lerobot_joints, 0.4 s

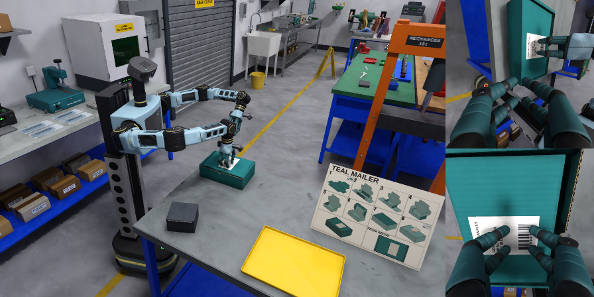R joints 102 14 -104 74 -75 81 -17, 527 -24 92, 1 3 -100, -27 -96 -4, 29, tips 19 -23 131, 19 22 131, -19 22 131, -19 -23 131. L joints 91 51 -84 77 -50 88 -77, 510 182 172, -18 -65 -74, -20 -72 67, 5, tips 19 10 131, 19 -11 131, -19 -10 131, -19 10 131. Torso joints 623. Base. Camera 765 -1292 950, -17 84 -51, 98 21 2
{"right_j1.pos": 102.0, "right_j2.pos": 13.6, "right_j3.pos": -103.6, "right_j4.pos": 73.5, "right_j5.pos": -75.1, "right_j6.pos": 81.2, "right_j7.pos": -16.9, "right_grip.pos": 26, "right_thumb_x.pos": 18.9, "right_thumb_y.pos": -22.9, "right_thumb_z.pos": 130.6, "right_index_x.pos": 18.6, "right_index_y.pos": 22.3, "right_index_z.pos": 130.7, "right_middle_x.pos": -18.6, "right_middle_y.pos": 22.5, "right_middle_z.pos": 130.7, "right_ring_x.pos": -18.6, "right_ring_y.pos": -23.5, "right_ring_z.pos": 131.0, "left_j1.pos": 91.4, "left_j2.pos": 51.0, "left_j3.pos": -83.9, "left_j4.pos": 77.3, "left_j5.pos": -49.6, "left_j6.pos": 88.0, "left_j7.pos": -77.2, "left_grip.pos": 4, "left_thumb_x.pos": 18.6, "left_thumb_y.pos": 10.3, "left_thumb_z.pos": 131.3, "left_index_x.pos": 18.6, "left_index_y.pos": -10.7, "left_index_z.pos": 131.5, "left_middle_x.pos": -18.6, "left_middle_y.pos": -9.9, "left_middle_z.pos": 131.1, "left_ring_x.pos": -18.6, "left_ring_y.pos": 10.5, "left_ring_z.pos": 130.8, "t1.pos": 623.2, "forward.pos": 0.0, "left.pos": 0.0, "turn_left.pos": 0.0}

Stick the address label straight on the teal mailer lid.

{"right_j1.pos": 105.9, "right_j2.pos": 15.8, "right_j3.pos": -101.3, "right_j4.pos": 77.7, "right_j5.pos": -73.2, "right_j6.pos": 84.4, "right_j7.pos": -14.7, "right_grip.pos": 80, "right_thumb_x.pos": 18.9, "right_thumb_y.pos": -47.9, "right_thumb_z.pos": 130.6, "right_index_x.pos": 18.6, "right_index_y.pos": 60.9, "right_index_z.pos": 128.9, "right_middle_x.pos": -18.6, "right_middle_y.pos": 60.0, "right_middle_z.pos": 129.0, "right_ring_x.pos": -18.6, "right_ring_y.pos": -53.9, "right_ring_z.pos": 130.1, "left_j1.pos": 93.3, "left_j2.pos": 59.1, "left_j3.pos": -82.2, "left_j4.pos": 85.1, "left_j5.pos": -48.2, "left_j6.pos": 90.7, "left_j7.pos": -75.1, "left_grip.pos": 59, "left_thumb_x.pos": 18.6, "left_thumb_y.pos": 45.7, "left_thumb_z.pos": 131.4, "left_index_x.pos": 18.6, "left_index_y.pos": -46.2, "left_index_z.pos": 131.5, "left_middle_x.pos": -18.6, "left_middle_y.pos": -45.7, "left_middle_z.pos": 131.2, "left_ring_x.pos": -18.6, "left_ring_y.pos": 46.2, "left_ring_z.pos": 130.9, "t1.pos": 622.9, "forward.pos": 0.1, "left.pos": -0.3, "turn_left.pos": 0.0}
